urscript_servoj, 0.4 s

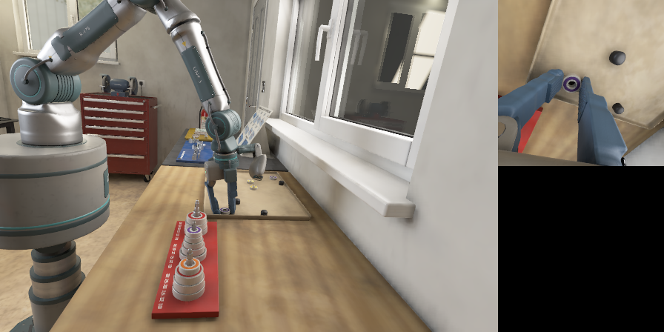R joints 41 46 107 12 21 49, 465 -353 818, 14 -2 -99, 97 -19 14, 31. Torso joints 200. Base. Camera 116 -991 1156, 51 81 -27, 86 -51 9
servoj([0.7150, 0.8037, 1.8589, 0.2144, 0.3625, 0.8476])
rq_move(168)
set_torso([0.200])
set_base([0.000, 0.000, 0.0000])

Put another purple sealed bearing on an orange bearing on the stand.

servoj([0.7138, 0.7655, 1.8680, 0.1991, 0.3878, 0.8566])
rq_move(255)
set_base([0.000, 0.000, -0.0001])
